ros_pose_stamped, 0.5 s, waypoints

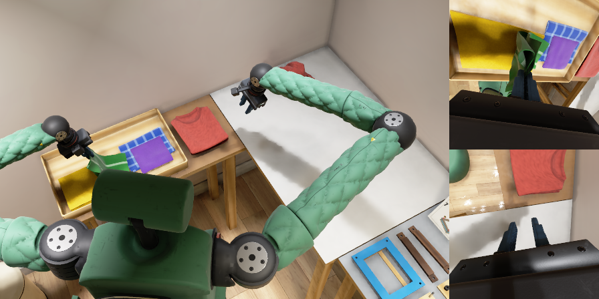R 788 -184 222, 11 29 -95, 76 59 27, 30. L 555 380 189, 16 -24 -96, 51 -81 29, 4. Base. Camera -389 -250 1620, 57 8 -82, 8 -100 -4
right_pose: {position: {x: 0.7877, y: -0.1838, z: 0.2217}, orientation: {x: -0.423, y: -0.892, z: -0.158, w: 0.011}}
right_gripper: {position: 0.0297}
left_pose: {position: {x: 0.5552, y: 0.3795, z: 0.1893}, orientation: {x: 0.950, y: 0.275, z: 0.042, w: 0.141}}
left_gripper: {position: 0.0038}
base: {forward: 0.0000, left: 0.0000, turn_left: 0.000}

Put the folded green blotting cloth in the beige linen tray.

right_pose: {position: {x: 0.7875, y: -0.1840, z: 0.2218}, orientation: {x: -0.423, y: -0.892, z: -0.159, w: 0.012}}
left_pose: {position: {x: 0.5076, y: 0.4540, z: 0.0991}, orientation: {x: 0.929, y: 0.268, z: 0.069, w: 0.244}}
left_gripper: {position: 0.0029}
